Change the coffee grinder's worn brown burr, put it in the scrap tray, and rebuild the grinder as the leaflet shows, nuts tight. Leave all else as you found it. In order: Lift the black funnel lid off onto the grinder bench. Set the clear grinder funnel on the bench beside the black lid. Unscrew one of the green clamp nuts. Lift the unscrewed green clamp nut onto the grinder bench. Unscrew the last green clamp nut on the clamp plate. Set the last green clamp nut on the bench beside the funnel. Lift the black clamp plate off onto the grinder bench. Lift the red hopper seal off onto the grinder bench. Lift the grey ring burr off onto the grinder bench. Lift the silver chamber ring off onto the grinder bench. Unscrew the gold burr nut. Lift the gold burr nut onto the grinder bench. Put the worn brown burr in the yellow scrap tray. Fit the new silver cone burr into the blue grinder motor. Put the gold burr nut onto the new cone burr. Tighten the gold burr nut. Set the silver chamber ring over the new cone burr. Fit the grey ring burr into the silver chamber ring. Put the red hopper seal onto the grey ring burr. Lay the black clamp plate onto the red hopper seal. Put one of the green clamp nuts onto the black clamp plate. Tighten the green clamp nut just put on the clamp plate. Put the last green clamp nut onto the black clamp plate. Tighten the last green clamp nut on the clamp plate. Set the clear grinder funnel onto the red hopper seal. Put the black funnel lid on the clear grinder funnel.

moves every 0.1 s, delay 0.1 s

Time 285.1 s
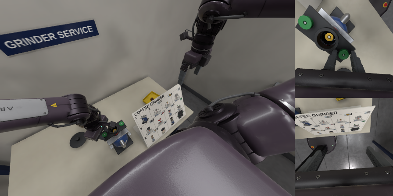C550 R548574341500600500579500562110e594499281 L441635297500600499480499402032e411514249

L460492522500481500500e481517495
L451506526500478500506e479530500
L449516527500476500500e482539505
L450523526500476500500e489538508
L452526525501476501500e494539510
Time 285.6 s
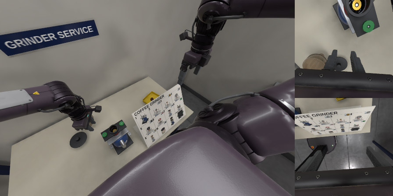C550 R548574342500600500579500562110e595499281 L421634309501600499516499401032e402525247

L454529523501476502500e500542514
L458530522501478501500e507542517
L467528518501482501500e510540516
L476523512501487501500e511530514
L486516506501492501500e510518510
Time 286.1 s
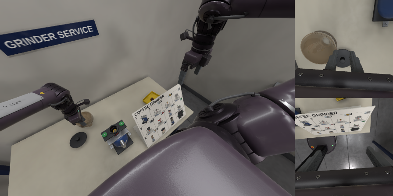C550 R548574341500600500579500562110e595499281 L397649321501600499555499417028e403546254

L494509503501495501500e507512507
hold
L500500499
hold
hold
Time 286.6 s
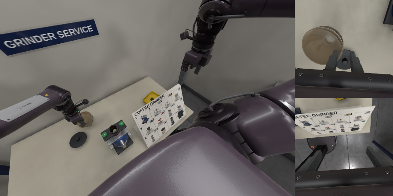C550 R548574341500600500579500562110e595499281 L393654323500600500562500422028e405551256

hold
hold
L500507499
L499514500
L499517500
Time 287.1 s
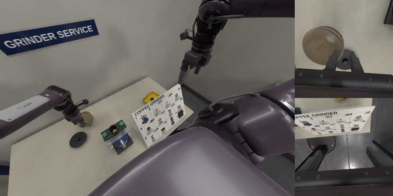C550 R548574341500600500579500562110e595498281 L393655324500600500562500422028e405552257

L499517499e509521505
L501516498e508520504
L501515496500500500472e507515504
L501508498
hold
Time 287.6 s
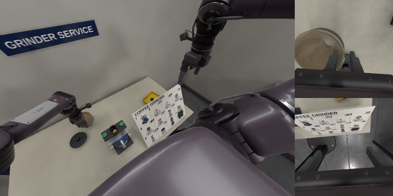C550 R548574341500600500579500562110e595499281 L393665324500600499562500422028e409561258

hold
hold
hold
hold
L500500497
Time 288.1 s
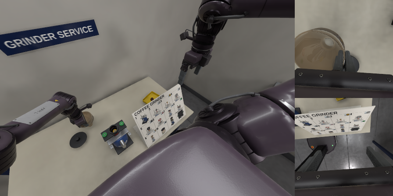C550 R548574341500600500579500562110e595499281 L393665324500600500562500422004e409561258

L500499497
L501492497
L501483498
L500480498
L500482498
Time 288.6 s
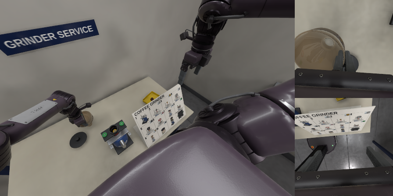C551 R548574341500600500579500562110e595499281 L393662324500600499562500422004e408559258

L501489498
hold
L500499498
hold
L501497498
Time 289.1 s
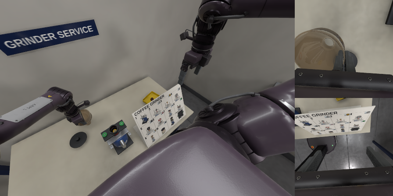C550 R548574341500600500579500562110e595499281 L393657324500600499562500422004e406555257

L509488495
L518477491
L526465487
L533458484
L537455481
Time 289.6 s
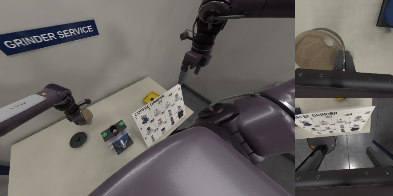C551 R549574341500600500579500562110e595499280 L401648321500600500562500422004e401548252

L538456480
L538457480e499467490
L539458481e506462494
L541460481e509464495
L543460481e512464495
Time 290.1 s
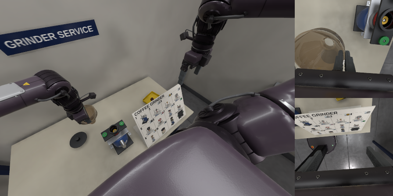C550 R548574341500600500579500562110e595499281 L421625312499600500562501422004e398531245

L544462480e513468496
L546465479e516468496
L548471477e517474499
L549478476e515484503
L544493479e511496508
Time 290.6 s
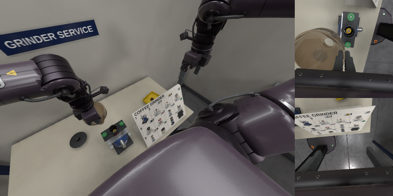C550 R548574341500600500579500562110e594499281 L445606301499600500562500422004e405513243

L534507484e509504512
L519515491e505507511
L506515497
L500513498
L499509498
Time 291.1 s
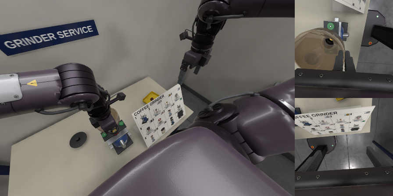C550 R548574342500600500579500562110e594498281 L460609295500600499562500422004e409514247

L500504497
hold
hold
L500499499
hold
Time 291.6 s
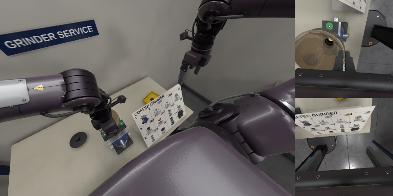C550 R548574341500600500579500562110e594499281 L460611294500600499562500422004e408515248

hold
L500501499
L500503499
L500505499
L500506499
L500507499
